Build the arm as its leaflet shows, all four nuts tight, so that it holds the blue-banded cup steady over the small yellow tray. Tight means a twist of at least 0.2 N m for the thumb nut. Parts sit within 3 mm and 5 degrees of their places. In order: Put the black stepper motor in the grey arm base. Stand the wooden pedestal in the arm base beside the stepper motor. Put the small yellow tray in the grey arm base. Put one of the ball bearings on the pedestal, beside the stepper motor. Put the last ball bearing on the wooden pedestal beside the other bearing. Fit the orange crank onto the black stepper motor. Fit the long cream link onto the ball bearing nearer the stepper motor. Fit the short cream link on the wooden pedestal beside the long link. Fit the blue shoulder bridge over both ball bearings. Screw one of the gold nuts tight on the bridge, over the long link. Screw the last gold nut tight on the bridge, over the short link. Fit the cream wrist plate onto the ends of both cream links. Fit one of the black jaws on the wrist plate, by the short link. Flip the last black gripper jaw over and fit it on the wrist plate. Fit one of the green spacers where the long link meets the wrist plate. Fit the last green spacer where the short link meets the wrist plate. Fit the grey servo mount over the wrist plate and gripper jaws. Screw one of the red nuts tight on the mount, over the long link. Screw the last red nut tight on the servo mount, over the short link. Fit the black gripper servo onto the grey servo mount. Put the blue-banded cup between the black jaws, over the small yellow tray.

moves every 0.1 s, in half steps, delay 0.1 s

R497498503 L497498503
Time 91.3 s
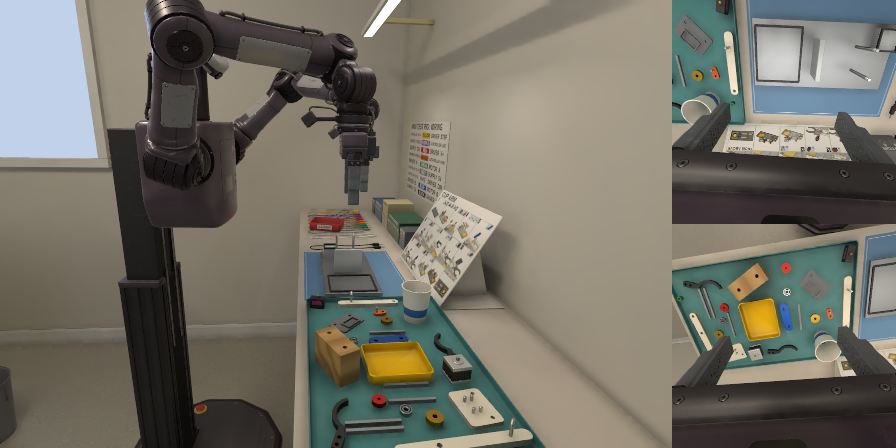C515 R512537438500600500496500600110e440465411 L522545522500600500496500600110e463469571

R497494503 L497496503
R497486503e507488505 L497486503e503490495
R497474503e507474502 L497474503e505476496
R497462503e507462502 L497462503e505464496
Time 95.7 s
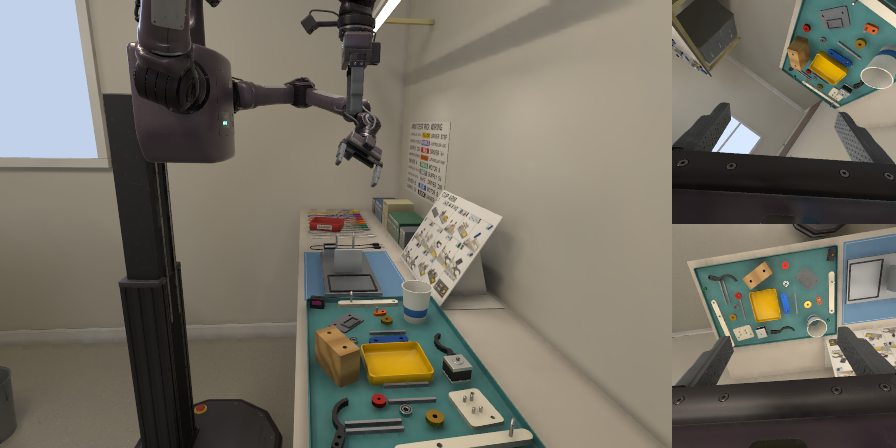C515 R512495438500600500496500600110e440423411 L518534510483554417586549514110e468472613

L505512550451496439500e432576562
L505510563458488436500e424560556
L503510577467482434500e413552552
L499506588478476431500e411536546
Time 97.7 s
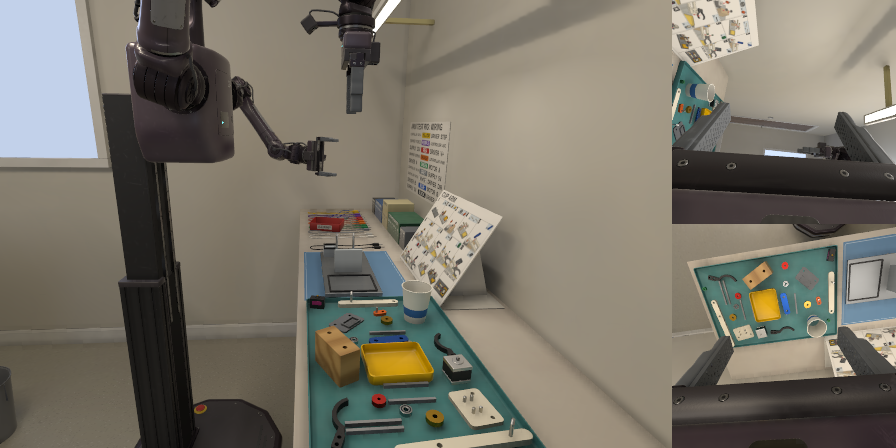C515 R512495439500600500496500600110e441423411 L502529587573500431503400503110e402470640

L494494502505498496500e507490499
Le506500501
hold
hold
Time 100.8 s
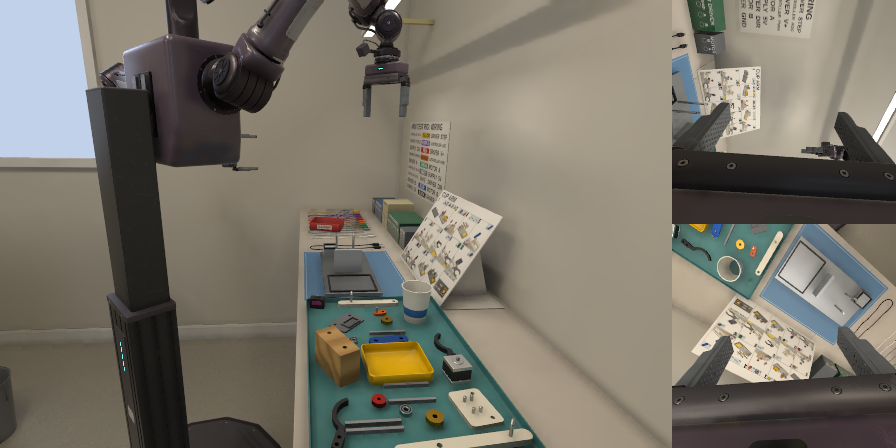C515 R535495513500600500428500570110e502423443 L425528613600500502500400500110e318467583

B500497513
hold
hold
B500500500
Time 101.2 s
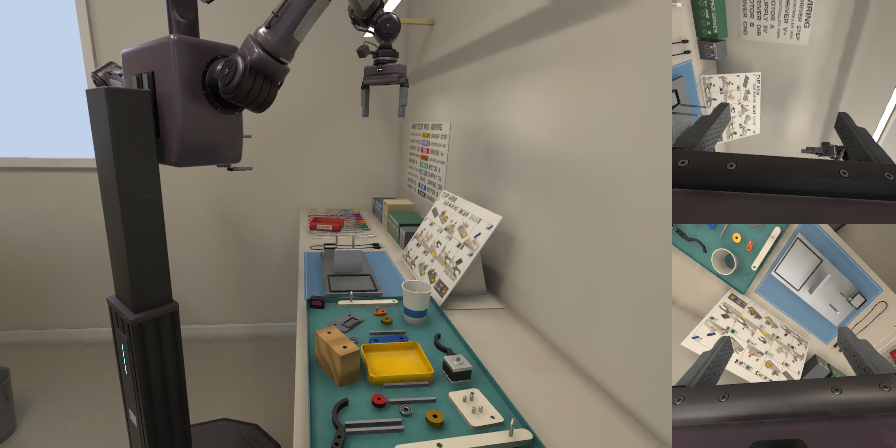C515 R535495516500600500426500567110e505423447 L421528613600500505500400500110e315467578

R501498494
R508498488
R516496479502498499500
R524494473505498496500
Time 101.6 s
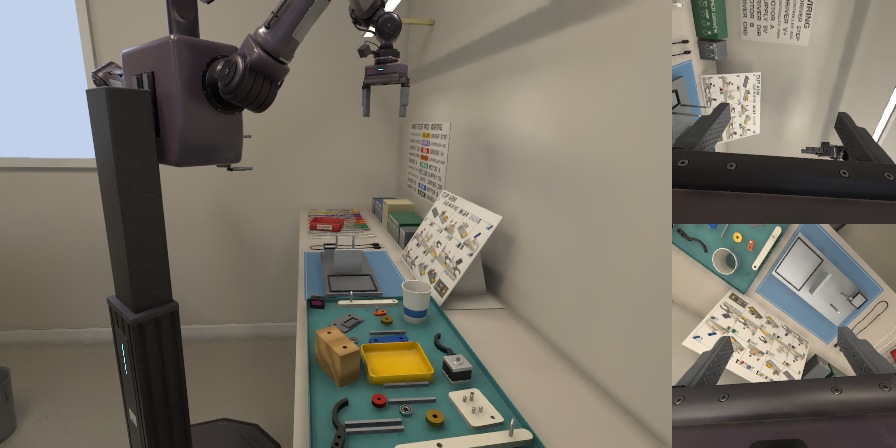C515 R536494515500600500425500566110e505423446 L421528613600500505500400500110e314467578

R532492464505496496500
R539492453505496496500e493502472
R546492445506494495500e491502466
R549494437506492495500e491508461
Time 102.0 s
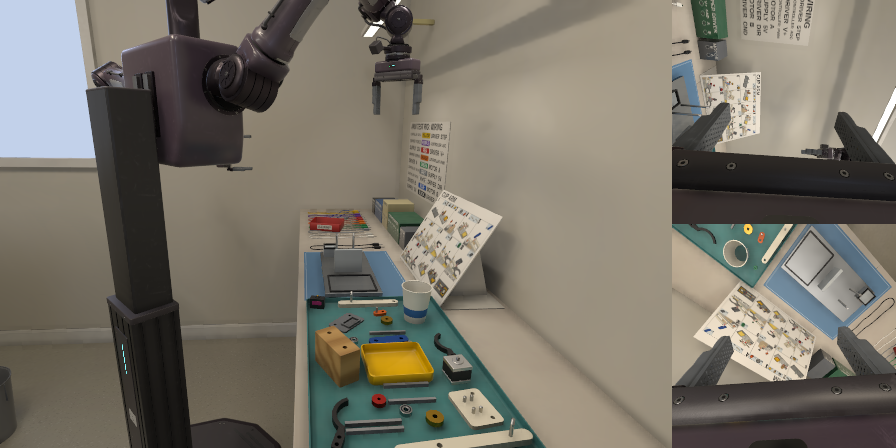C515 R545493506503600505423500564110e503424438 L421528613600500505500400500110e314467578

R552496427506492495500e493512457
R552502417505492493500e494516451
R549510411506488495500e493522447
R547518408506486495500e492528445
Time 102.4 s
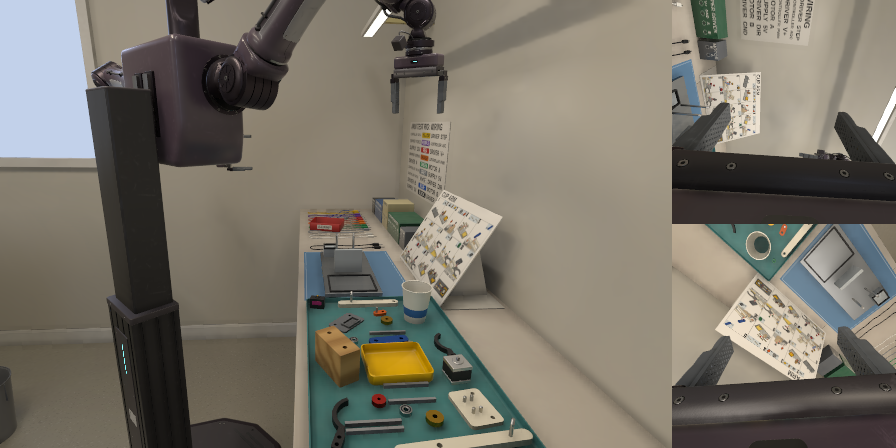C515 R556493489506599510418499558110e502428426 L421528613600500505500400500110e315467578

R541528405507484497500e493532447
R534538406506482498500e494538445
R528550411506478498500e499546447
R520564417507474499500e499552452
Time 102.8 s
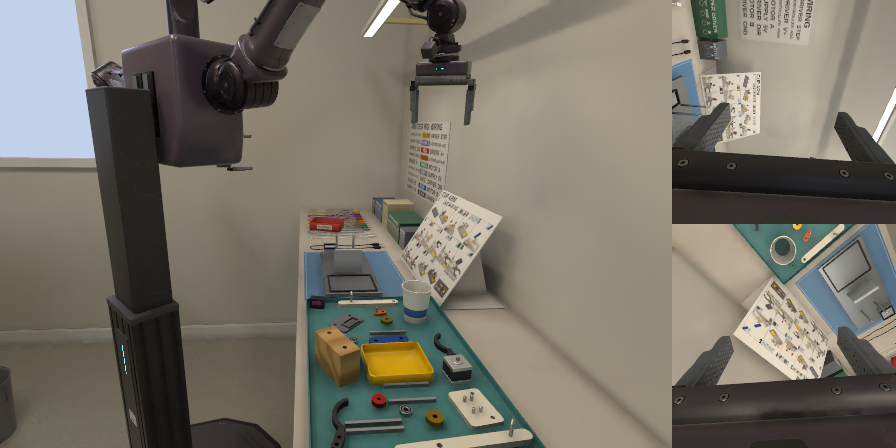C515 R564500471506599516412498547110e500435416 L421527613600500505500400500110e314467578

R511576424506472501500e502556455
R503584436506468501500e505558462
R497592451506462501500e510564468
R490598465506458501500e514568476
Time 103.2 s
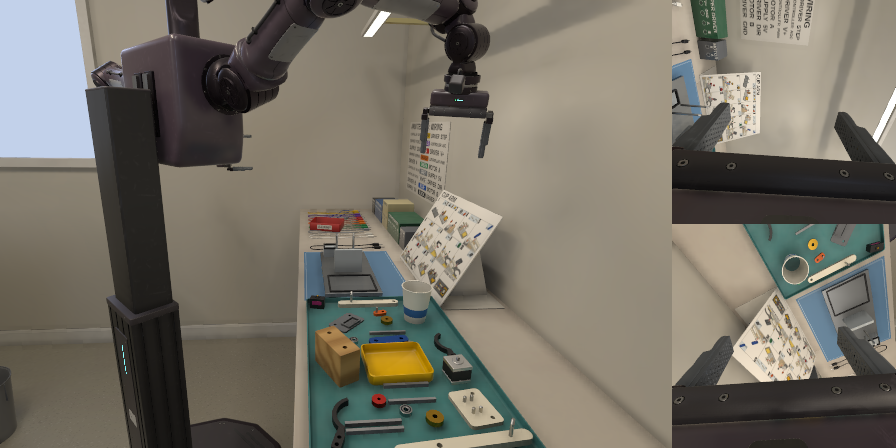C515 R566518456501597522403495525110e500447406 L421527612600500505500400500110e315467578

R482600478507454502500e517568483
R477600493507452502500e522568492
R474598506506448501500e522562498
R470594517504446499500e525562506
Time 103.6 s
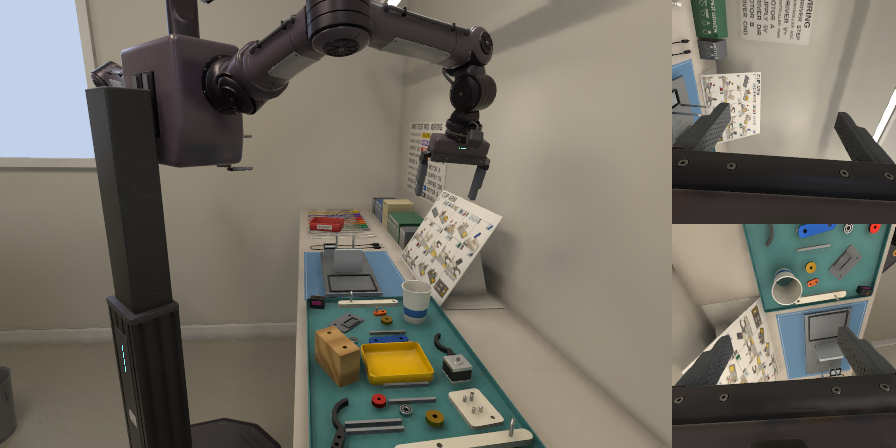C515 R563540453490596526401493490110e503462401 L422527612600500505500400500110e315467578

R469588525504444499500e527558511
R471578531506442498500e529552517
R471572531506442498500e530544525
R472562533505442496500e530532527
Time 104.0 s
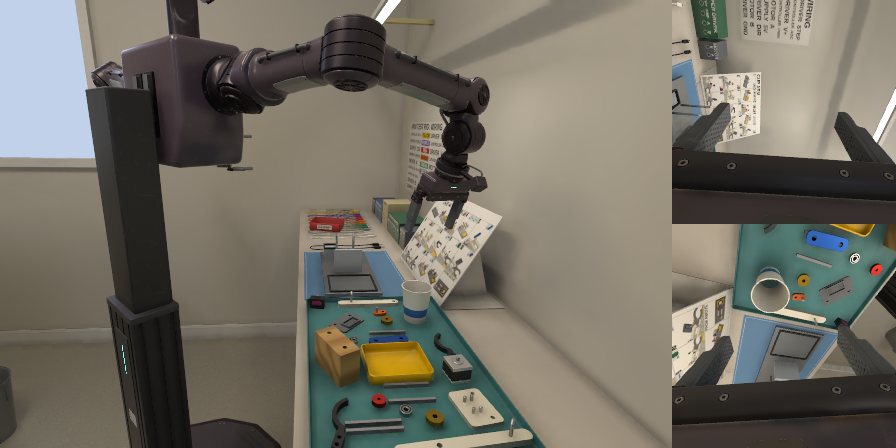C515 R557559459480595524415495448110e509474404 L422528613600500505500400500110e314467578

R475556530503444495500e529528530
R477546529503446495500
R482538525503448495500
R486532521501450494500e524520530
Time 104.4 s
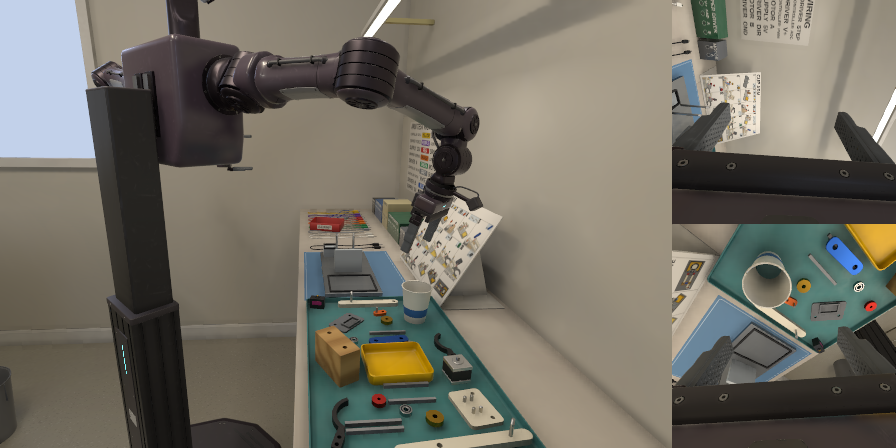C515 R552571466474595517444499417110e515480410 L421527613600500505500400500110e314467578

R489526519501454494500e524508532 Le503502500
R494520515499458496500e521502529
R499516511498462494500e517502527
R498512507499468496500e515500521
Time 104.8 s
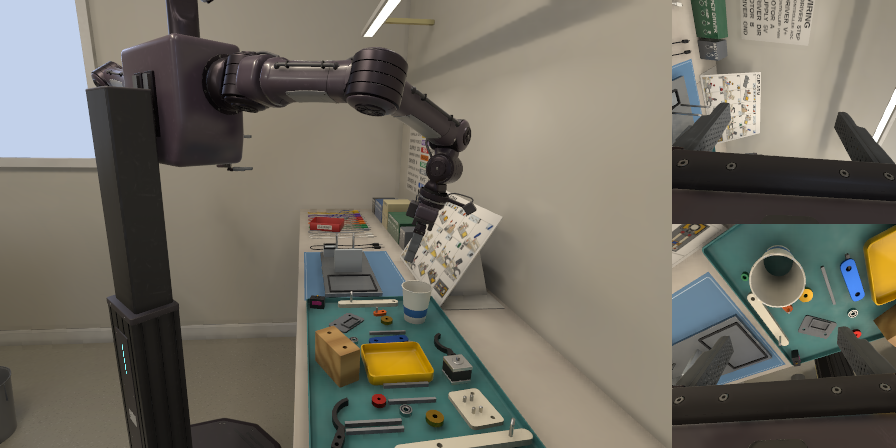C515 R551577470474596507475501403110e519483416 L421528613600500505500400500110e315467578

R498508504499474496500e512500518
R500506503499480496500e513500516
R498504501499486498500
R501500502500490500500
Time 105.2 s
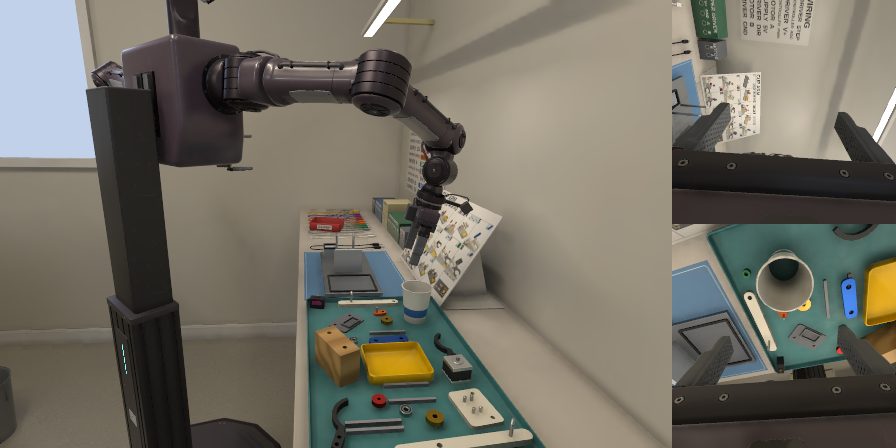C515 R551579471476597502493500400110e522483420 L421527613600500505500400500110e314467578

hold
R497500500
hold
hold
hold
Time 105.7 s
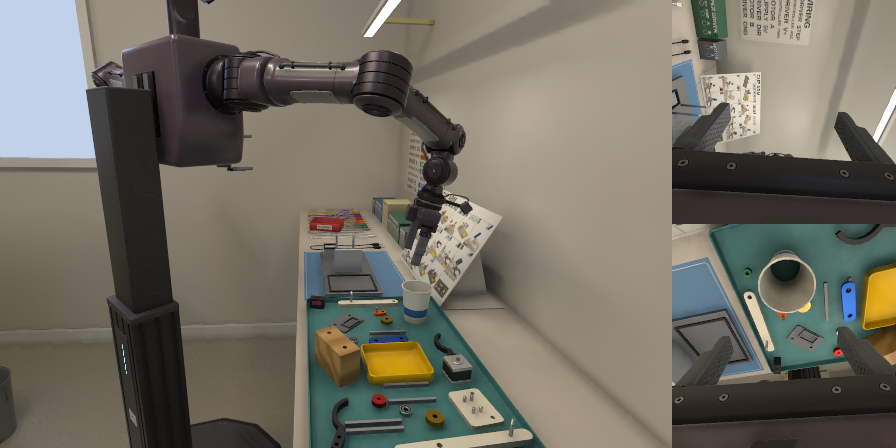C515 R551579471475597501496500400110e522483421 L421528613600500505500400500110e314467578

hold
hold
R496496498
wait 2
R499500496499500498460
R504508473499496496460
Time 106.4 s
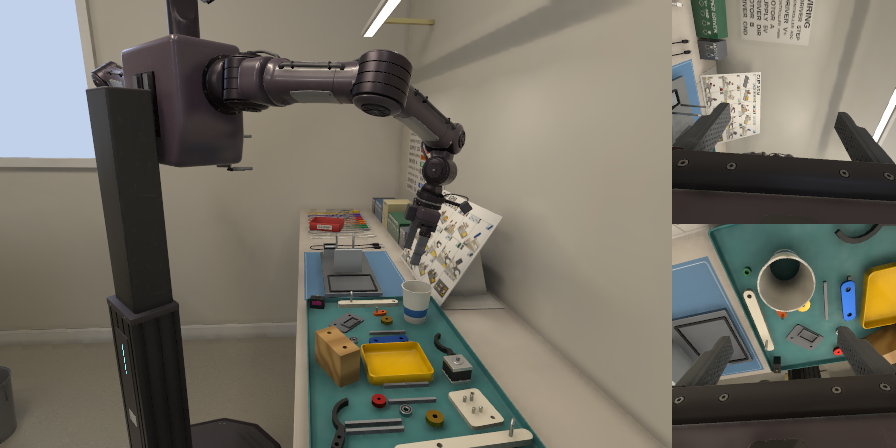C515 R551579471475597501496500400110e522483420 L421528613600500505500400500110e314467578

R510518448502494493460
R515528423502492490500
R520532410501490489500
R521534406501490489500
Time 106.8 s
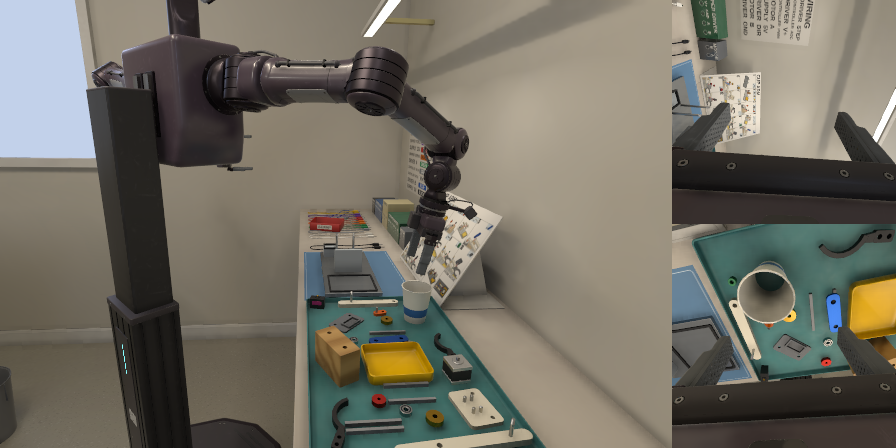C515 R553583461480598500500501400110e519483415 L421528613600500505500400500110e314467578

R521536406501490489500
R521538406501488489460
R521538408501488489471
R521540408500490487500
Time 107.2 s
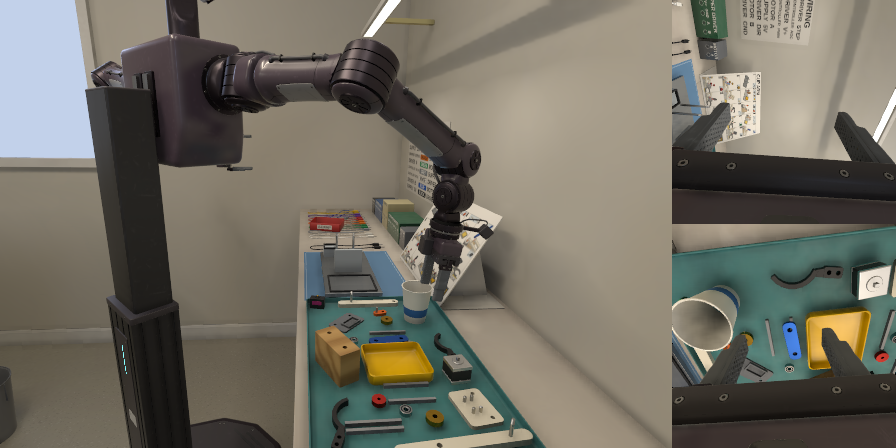C515 R558591441488599500509501400070e514482408 L421527612600500505500400500110e314467578

R521542408500490487500
R520546410501490489500
R517546417501490489500
R512542439500492490500
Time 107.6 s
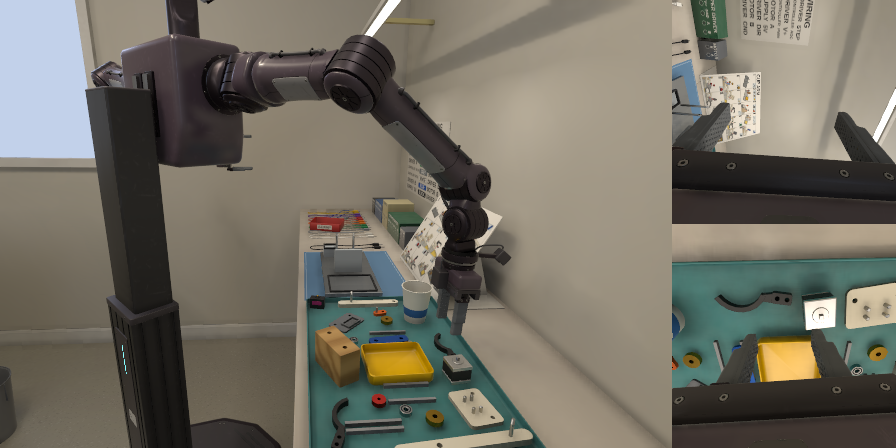C515 R563601420496600500517501401056e512482406 L421527613600500505500400500110e314467578

R507534464
R503518485500498497500
hold
R496498498
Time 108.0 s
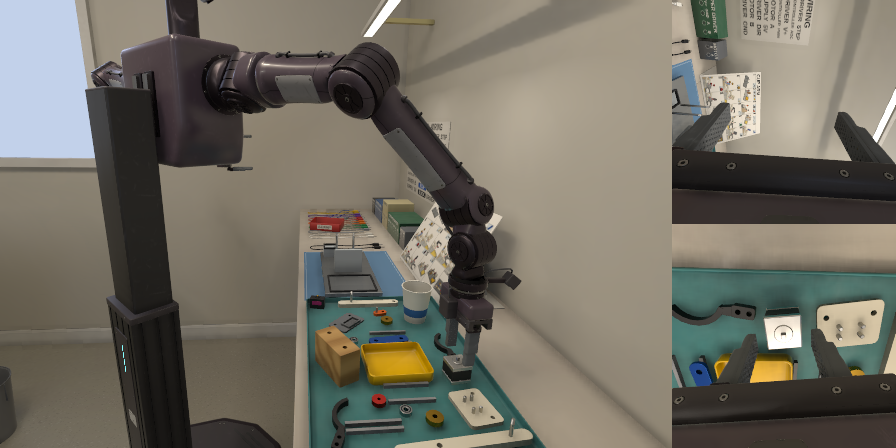C515 R566608411500600500521500402056e514483408 L422527613600501505501400500110e314467578

hold
R496500498
R497512500
R497524500
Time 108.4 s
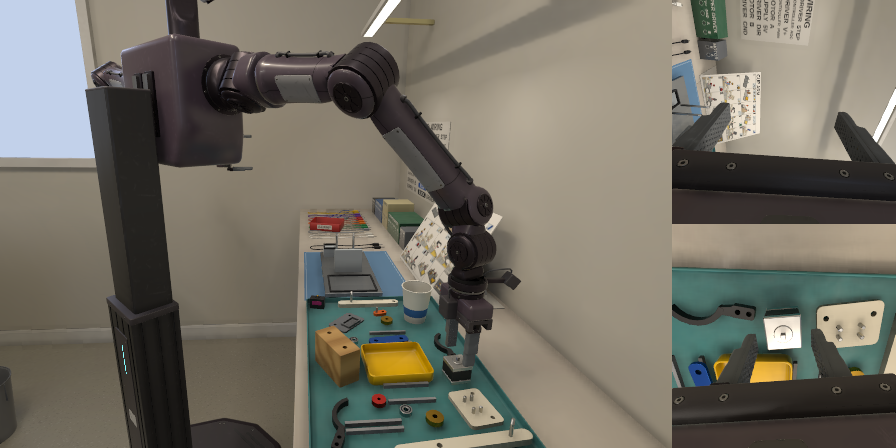C515 R566609411500600500521500402056e513483408 L421527613600500505500400500110e314467578

R497530500500502500500
R498532501
R497526500
R496514498
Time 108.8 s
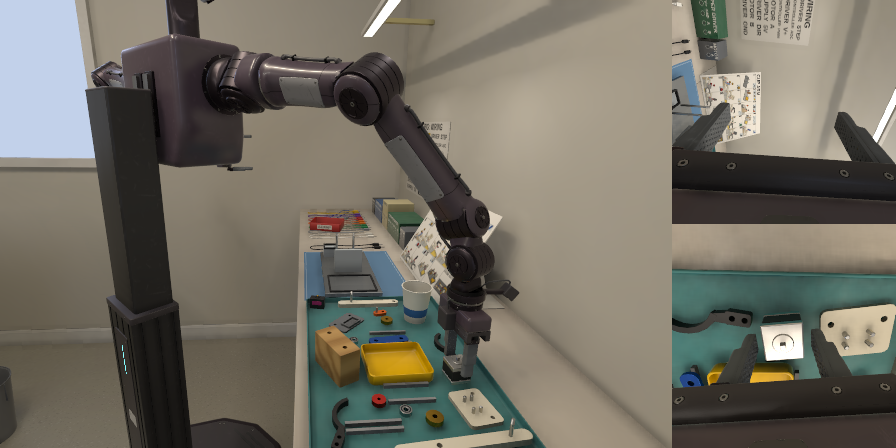C515 R566615411500600500520500402056e516487412 L422528613600500505500400500110e314467578

R497504500
hold
hold
R497500500500500500493
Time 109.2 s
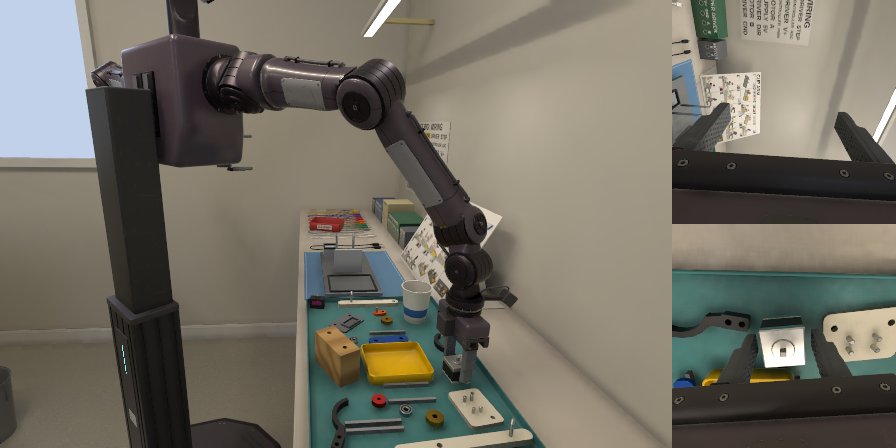C515 R565617411500600500520500402056e517488413 L421527612600500505500400500110e314467578

hold
hold
hold
R499498498500500500493
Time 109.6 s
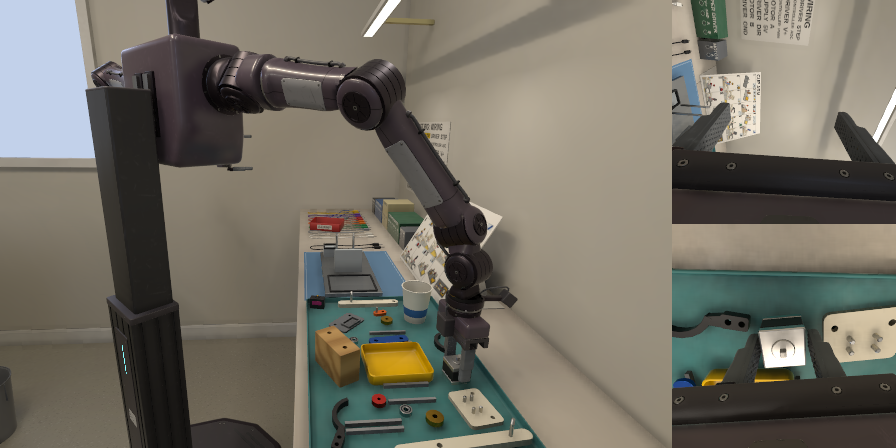C515 R565618411500600500520500402049e517488413 L422527613600500505500400500110e314467578

hold
R497498500499500498493
hold
R497498500500500500500
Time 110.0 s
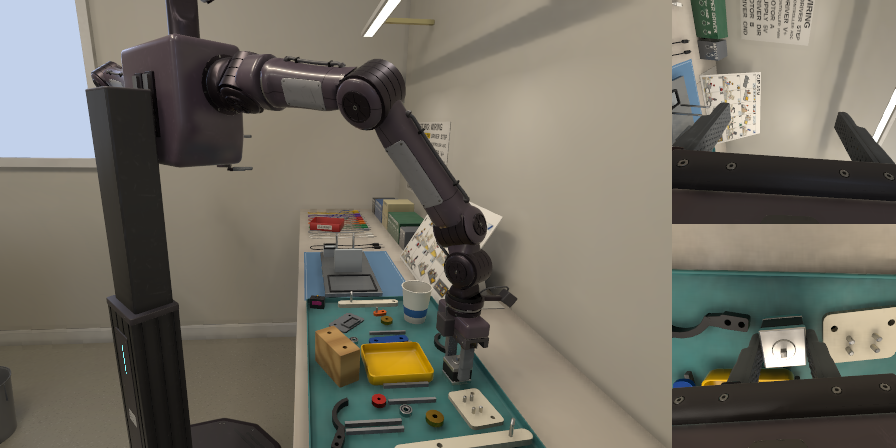C515 R565617411501600499520499402042e517488413 L422527613600500505500400500110e314467578

R497498500500500500504
R497498500500500500500
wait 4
R494470505500498500500
R487444516500496500500
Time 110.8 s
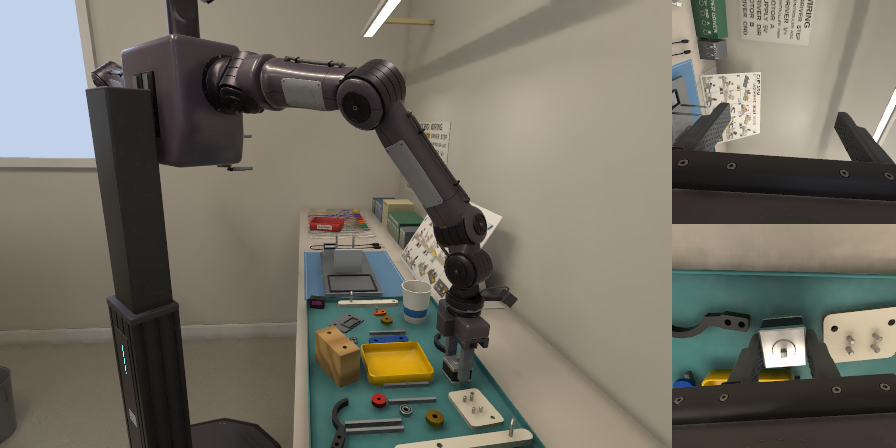C515 R565616411500600500521500402042e516486412 L422528613600501505501400500110e314467578

R469440541500490500500
R450450566500482500500
R440462582500476500500
R434476587500476500500
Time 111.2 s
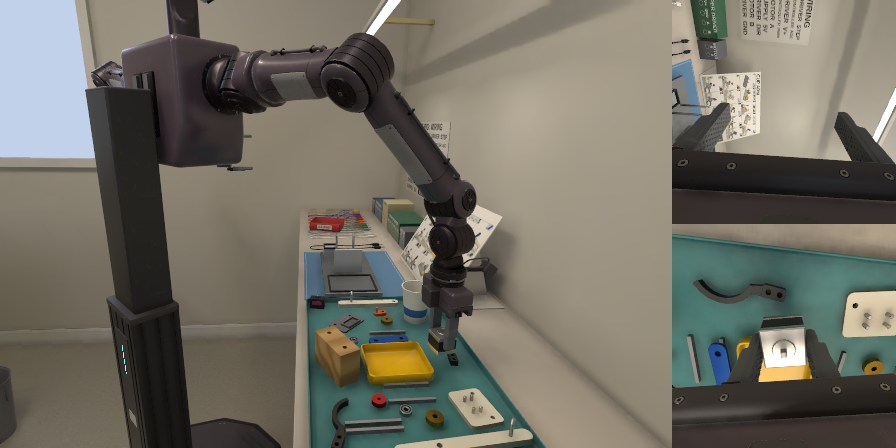C515 R558606422500600499530499405042e511481405 L421527612600500505500400500110e314467578

R434482590500476500500
R434482590501474502500
R434482590503474500500
R432484588501476502500
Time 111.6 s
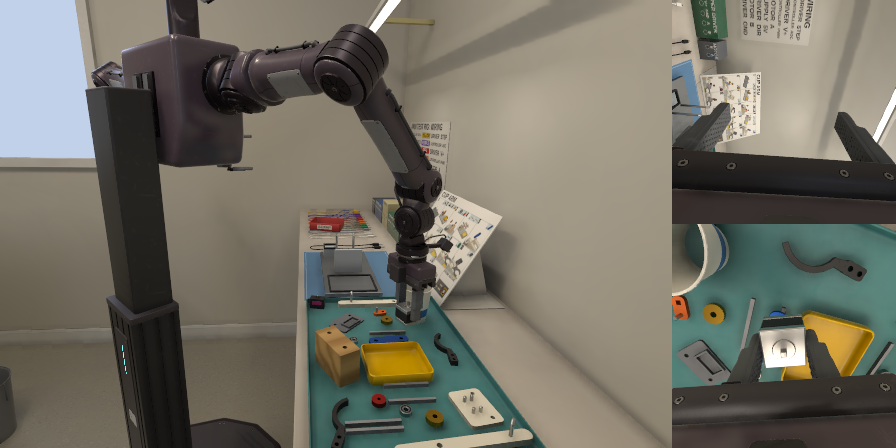C515 R543602441500600499548499412042e508479403 L422528613600500505500400500110e314467578

R435482588500476500500
R436482590500474500500
R440482595500474500500
R444482596501474502500
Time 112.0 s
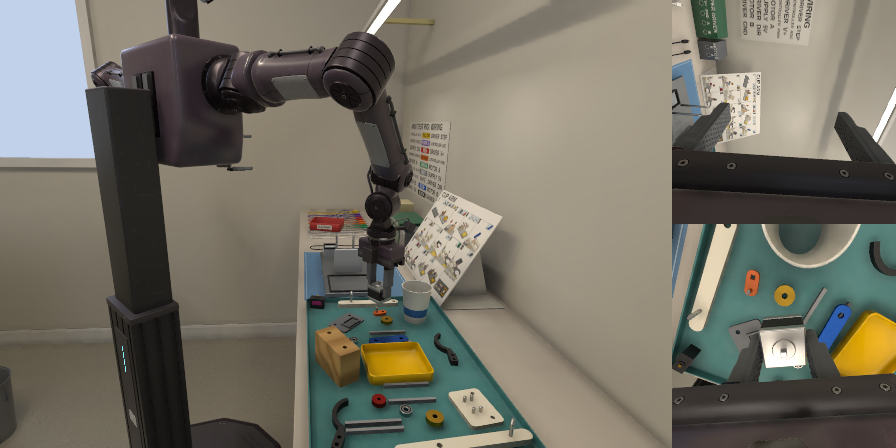C515 R529599461501600499564499423042e511480406 L421527613600500505500400500110e314467578

R448482598501474502500
R453482597500474500500e547526570
R457482599500474500500e548522582
R462480603500474500500e546522592
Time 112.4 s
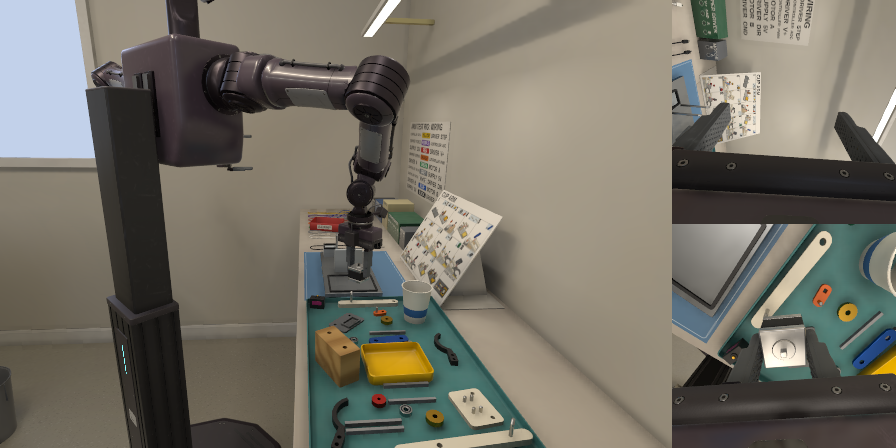C515 R518595486500600500580500440042e523487422 L421527613600500505500400500110e314467578

R462482603500474500500e539524599
R469482605500474500500e533520604
R473482604501474502500e524514606
R477480606503474500500
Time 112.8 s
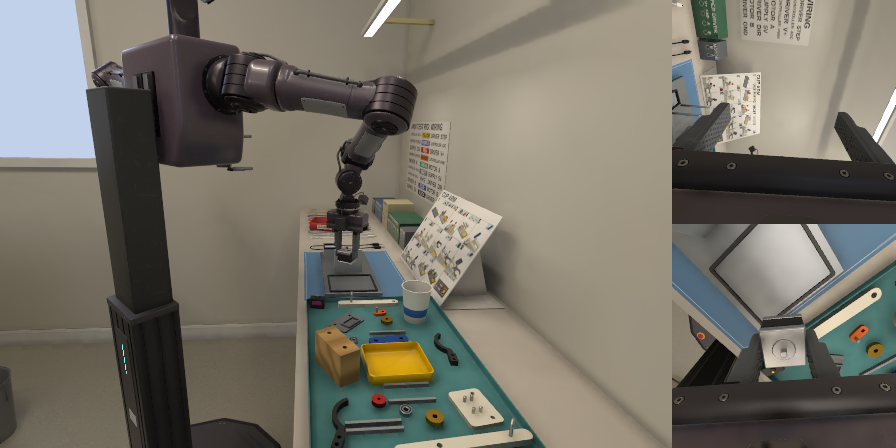C515 R511592506500600499589500455042e529491439 L421528613600500505500400500110e314467578

R480480606502476499500
R483482606500476500500
R489482607500474500500
R491482607502474499500
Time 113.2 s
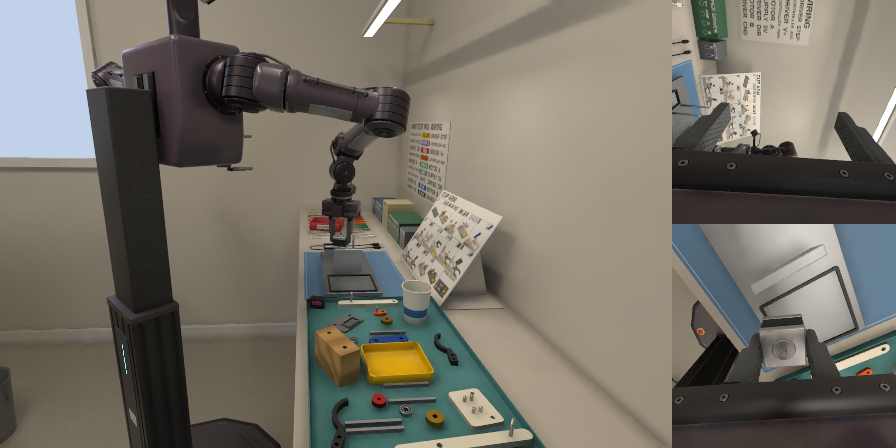C515 R507588530500600500596500472042e530493462 L421528613600500505500400500110e314467578

R489482607502476499500e477480606
R490480608503476500500e468470613
R493480606502474499500
R493484603502474499500
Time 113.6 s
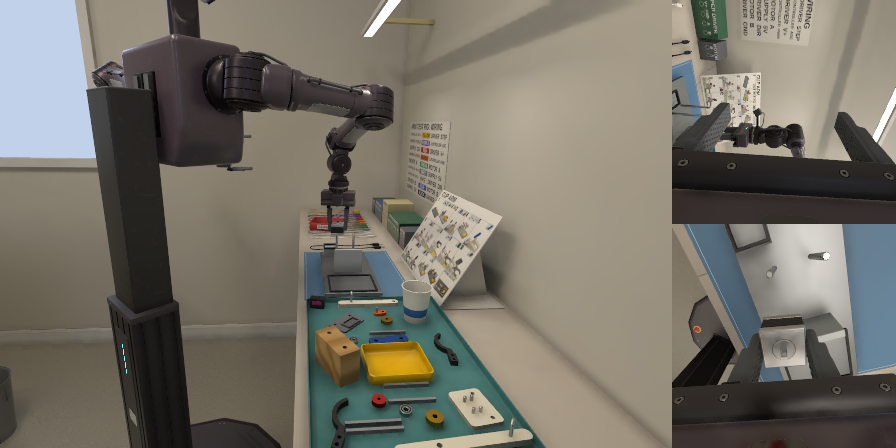C515 R505585555500600500600500491042e525490486 L421528613600500505500400500110e314467578

R491506597500476500500
R494532585500480500500
R496562549503488500500
R500578516
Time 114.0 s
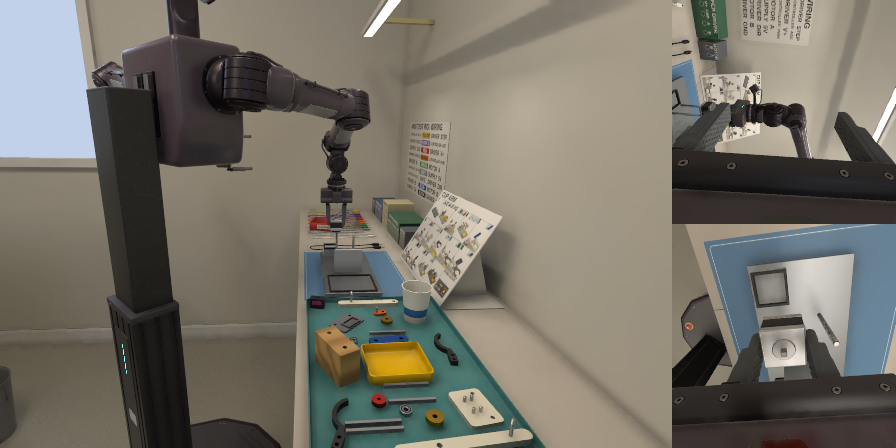C515 R503589576500600500600500508042e513490506 L421528613600500505500400501110e314467578

R502564496502500499500
R502534493
R501512494
hold
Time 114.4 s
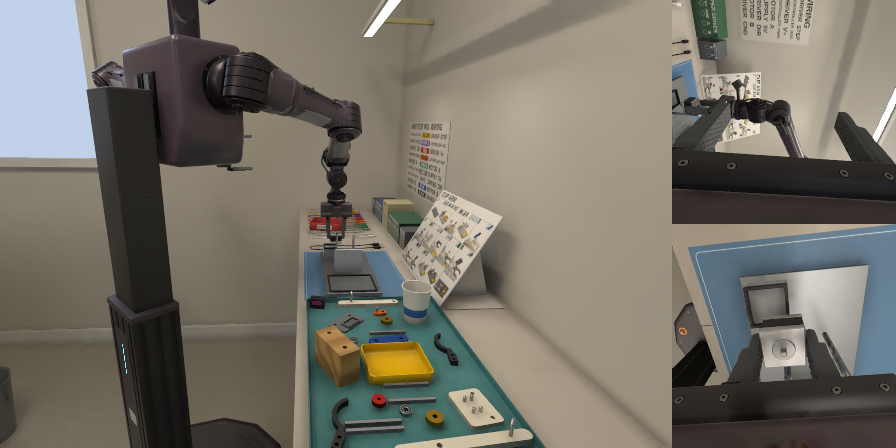C515 R504601576500600500600500509042e508498510 L421527613600500505500400500110e314467578

hold
R499498496
hold
hold
R502496493
